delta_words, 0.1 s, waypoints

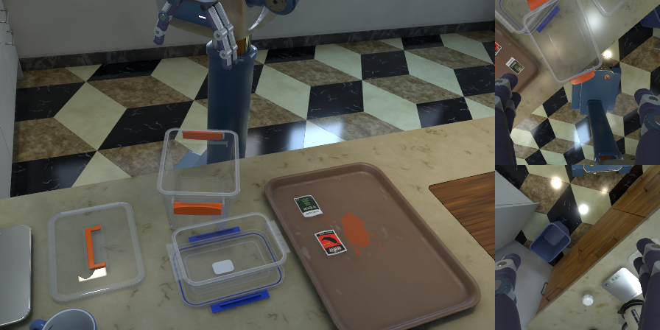R -475 330 931, 0 100 0, 91 0 -43, 126, tips 0 -75 146, 12 74 147, -12 74 147. L -67 366 740, 0 100 0, -91 0 43, 126, tips 0 75 145, 12 -74 147, -12 -74 147. Camera 723, 5 65 76, 100 -8 0

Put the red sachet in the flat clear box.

L right 5 down 5 close 9t500488500i500512500m500512500
